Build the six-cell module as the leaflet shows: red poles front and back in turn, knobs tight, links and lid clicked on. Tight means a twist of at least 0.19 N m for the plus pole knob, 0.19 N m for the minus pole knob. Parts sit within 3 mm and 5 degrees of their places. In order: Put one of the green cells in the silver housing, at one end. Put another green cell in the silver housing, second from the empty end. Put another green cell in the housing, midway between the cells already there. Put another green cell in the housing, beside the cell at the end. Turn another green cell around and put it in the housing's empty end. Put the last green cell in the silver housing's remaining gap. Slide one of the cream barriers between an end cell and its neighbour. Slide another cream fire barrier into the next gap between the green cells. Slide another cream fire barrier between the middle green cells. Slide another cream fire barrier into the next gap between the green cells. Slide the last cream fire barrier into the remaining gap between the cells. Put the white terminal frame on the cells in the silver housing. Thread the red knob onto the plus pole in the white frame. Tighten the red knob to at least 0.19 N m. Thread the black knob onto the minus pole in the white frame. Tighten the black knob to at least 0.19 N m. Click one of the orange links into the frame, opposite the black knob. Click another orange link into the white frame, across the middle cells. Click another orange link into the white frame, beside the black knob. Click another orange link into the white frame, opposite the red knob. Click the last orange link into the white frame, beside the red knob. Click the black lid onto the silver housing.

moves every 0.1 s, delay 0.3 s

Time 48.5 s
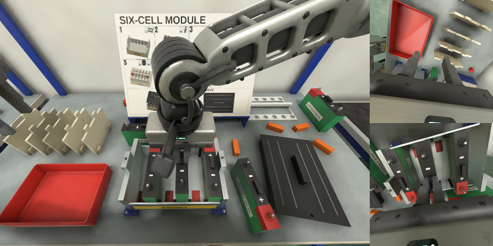C549 R499578286500600500400500498008e567501298 L415555296500600500485500599050e372517241 E500549

hold
hold
hold
R500500500500500500512
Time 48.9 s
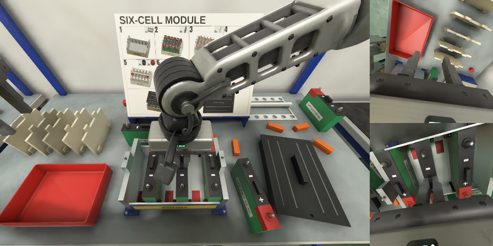C549 R499582286500600500400500498008e566503299 L415555296500600500485500599050e373517241 E500549

hold
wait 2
R501496500
R500489500
R502480499499500500500
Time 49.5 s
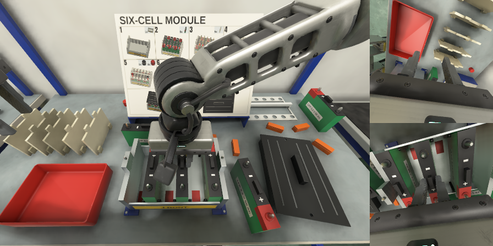C549 R499582286500600500400500498020e566503299 L415555296500600500485500599050e372517241 E500549

R507472498498499500500
R518470494496498500500
R533474489493497500500
R544481485490495500510
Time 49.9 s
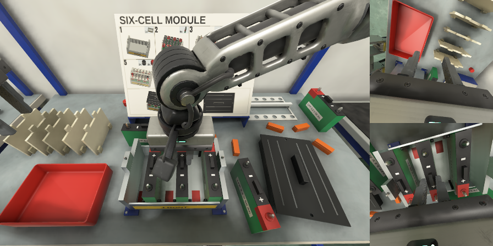C549 R499577286500600499400500498020e567501298 L415555296500600500485500599050e373517241 E500549

R549488484489494499500e549505481
R550494483489495498500
R549498483490495498500
R545505485491496499500
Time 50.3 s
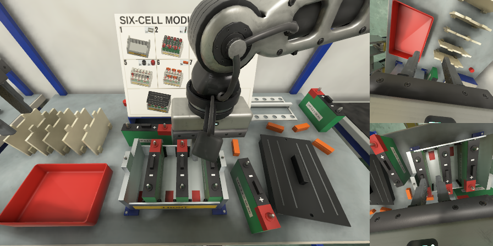C549 R515565281500599488400499492030e589500291 L415555296500600500485500599050e372517241 E500549

R536513488494497499500
R524518492497498499500
R512517496
R505512499499500499500
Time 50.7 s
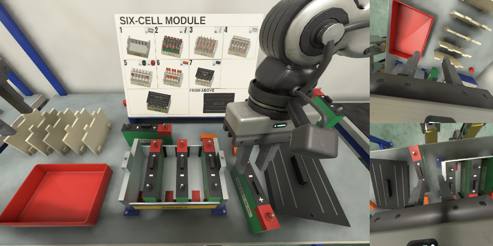C549 R535565274503597474401499486030e607507281 L415555296500600500485500599050e372517241 E500549

R501506500
hold
R500500500
hold
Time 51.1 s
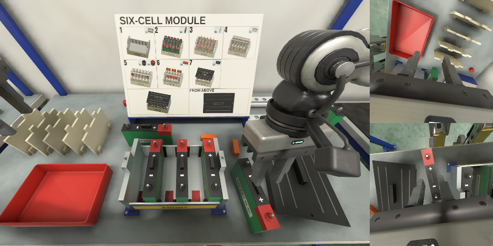C549 R540572273504596472401500485030e609510279 L415555296500600500485500599050e372517241 E500549

R500505500
R500513500
R500519499
R500520499
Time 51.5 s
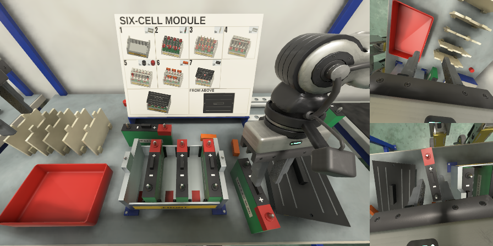C549 R540573273504596472401500485030e609511279 L415555296500600500485500599050e372517241 E500549

R500516500
R500509500
R500505500
R500503500
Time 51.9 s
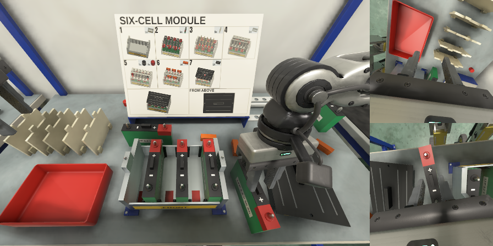C549 R540581272504596472401500485030e609515281 L415555296500600500485500599050e372517241 E500549

R500502500
hold
hold
R500500500500500500470
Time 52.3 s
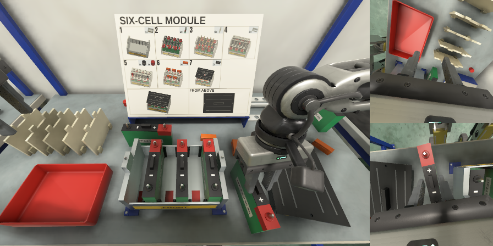C549 R540582273504596472401500485030e609516281 L415555296500600500485500599050e372517241 E500549

hold
hold
hold
R500499500
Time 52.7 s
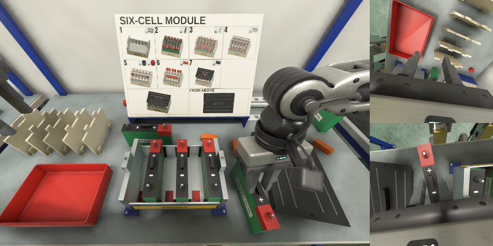C549 R540582273504596472401500485007e609516281 L415555296500600500485500599050e372517241 E500549

R500494500e501493498
R500488500
R499481500
R499475501
R500477501
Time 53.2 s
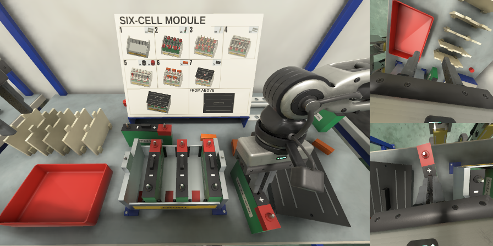C549 R540581272504596472401500485008e609514281 L415555296500600500485500599050e372517241 E500549

R500482500
R500489500
hold
hold
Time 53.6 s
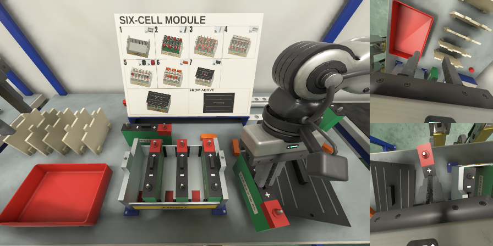C549 R540572272504596472401500485008e609510279 L415554296500600500485500599050e372517241 E500549

hold
R499486500500501500500
R498473501
R494462503500502500500
R489456505500502500500
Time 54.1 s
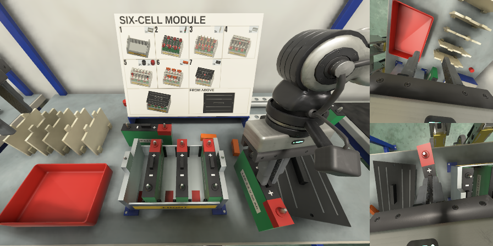C549 R540570272504596472401500485008e609509279 L415554296500600500485500599050e372517241 E500549

R479455509500503500500e481473506
R470458512500504500500e472472511
R461468516501504500500e464477517
R455481518501504500500e459483520
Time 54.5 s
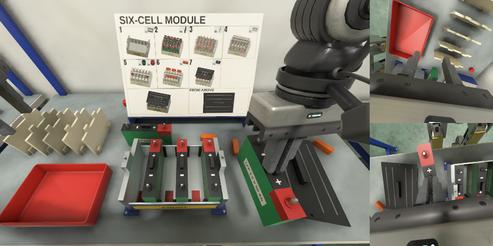C549 R537554274503596472401500488008e605500279 L415554296500600500485500599050e372517241 E500549

R455500519500504500500e459492521
R459517517500504501500e463502521
R472532512500503501500e475511518
R485539507500502500500e485515514
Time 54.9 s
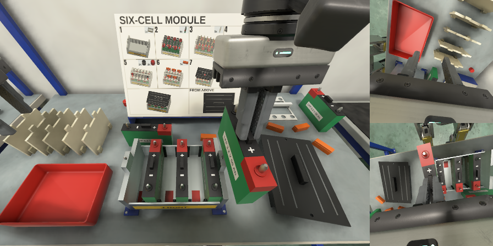C549 R519542281502596473400500494008e587492287 L415555296500600500485500599050e373517241 E500549

R495535503e493514509
R499526501e497511506
R500519500e499508504
R500516500
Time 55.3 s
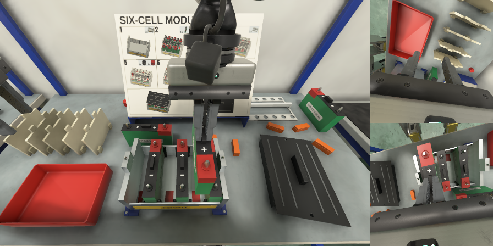C549 R508557286501596472400500498008e579498294 L415555296500600500485500599050e373517241 E500549

R500515499
R500515500
R500518500
R500521500
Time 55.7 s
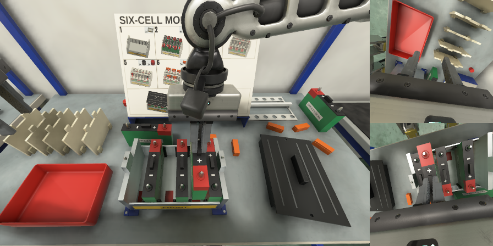C549 R508567286501596473400500498008e578501296 L415555296500600500485500599050e373517241 E500549

R501519500
R501515500
R500510500
R500506500
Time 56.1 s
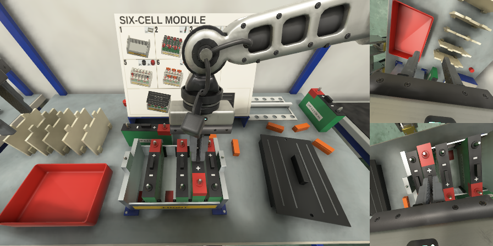C549 R508576286501596472400500498008e578506298 L415555296500600500485500599050e372517241 E500549

hold
hold
R500501499500500500512
hold
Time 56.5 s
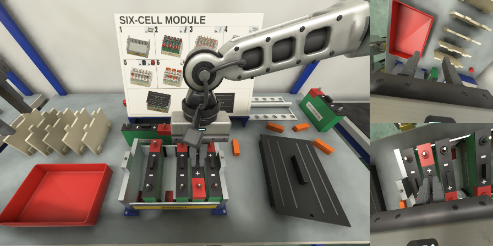C549 R508581286500596472400500498008e577508298 L415555296500600500485500599050e373517241 E500549

hold
hold
R500499500
R500492500
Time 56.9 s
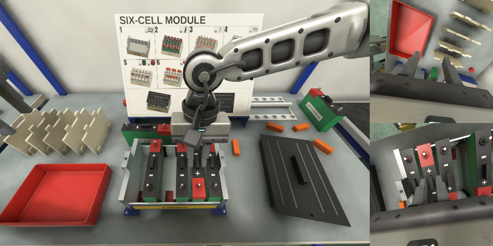C549 R508581286500596472400500498020e577508298 L415555296500600500485500599050e372517241 E500549

R501483501
R506474503501503500500
R513469507501506500500
R527473514501509500500
R540481521502513500530
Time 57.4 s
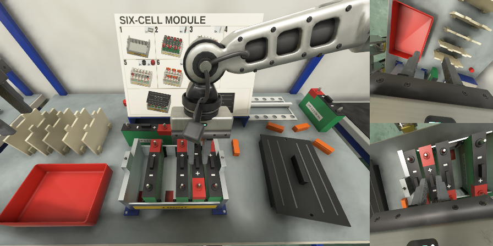C549 R509574286500596473400500500020e579505297 L415555296500600500485500599050e373517241 E500549

R547490524503516499500
R548496525503517499500e539501473
R546499525503517499500
R545499524503518498500
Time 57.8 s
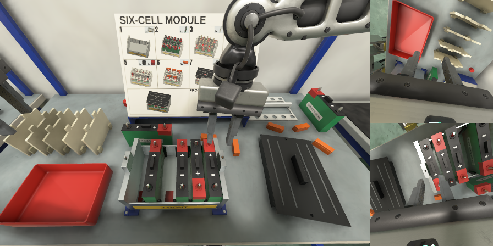C549 R525565295495597477402500519050e596502287 L415555296500600500485500599050e372517241 E500549

R544499524503519498500
R543499523503518498500
R542499522503518498500
R541499522502518498500
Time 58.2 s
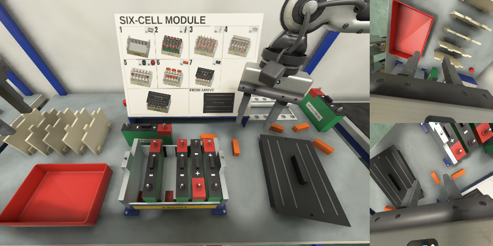C549 R545565306491598483411499545050e610505276 L415555296500600500485500599050e372517241 E500549

R541499522502518497500
R541499522503519497500e509503487
R541499521503519497500e507501489
R541499522502518497500e505502492
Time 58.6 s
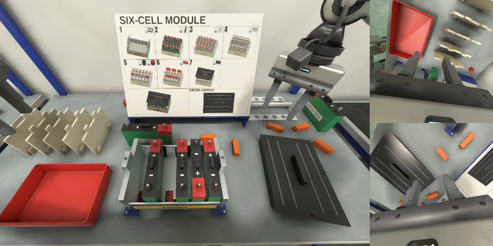C549 R563564316490599489427500568050e617509268 L415555296500600500485500599050e372517241 E500549

R542499522502518497500e503502495
R543499522502518496500
R545498522501518496500
R546499523501518497500
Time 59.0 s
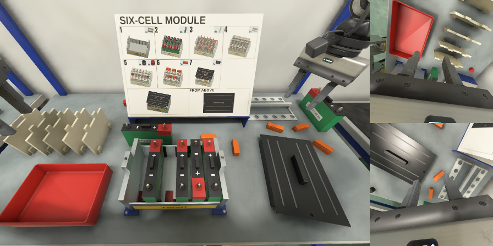C549 R582564325491600495449500586050e620509264 L415554296500600500485500599050e372517241 E500549

R547499524501518497500
R549499525501518496500
R549502525501516496500
R547505524501514497500
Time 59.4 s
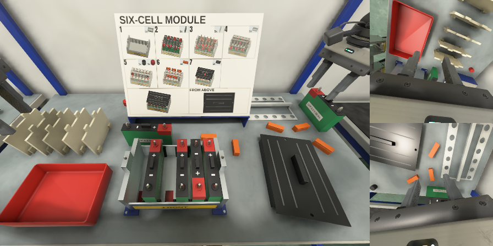C549 R600563334494600498472500596050e620510265 L415554296500600500485500599050e373517241 E500549

R539512521501511498500
R530518516501507498500
R517519510
R507517505
